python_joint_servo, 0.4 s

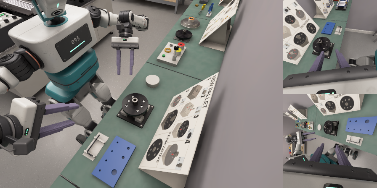R joints 99 78 -70 94 -43 98 33, 391 -297 272, 2 71 -71, -1 -71 -71, 50. L joints 63 46 -44 136 -98 78 15, 379 35 170, 28 -64 -71, -91 -40 0, 49. Torso joints 315. Base. Camera 710 -409 695, -29 54 -79, 89 46 -1
right.servo_j([1.735, 1.363, -1.229, 1.646, -0.749, 1.706, 0.574])
right.gripper.move(0.050)
left.servo_j([1.097, 0.801, -0.777, 2.372, -1.709, 1.356, 0.270])
left.gripper.move(0.049)
torso.move(0.315)
base.move(0.000, 0.000, 0.000)

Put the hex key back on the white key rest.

finish()
